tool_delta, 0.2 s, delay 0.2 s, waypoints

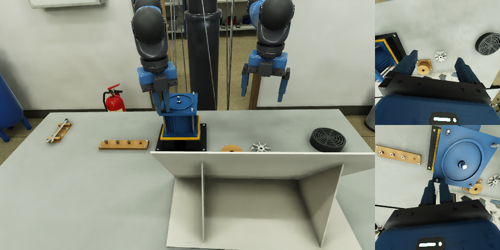R -94 355 527, 0 100 0, 95 0 32, 15. L 202 356 573, 0 100 0, 92 0 -38, 94. Camera 525, -4 63 78, 100 6 0

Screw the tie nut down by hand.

R499502500500500469500 L501500500500500500500
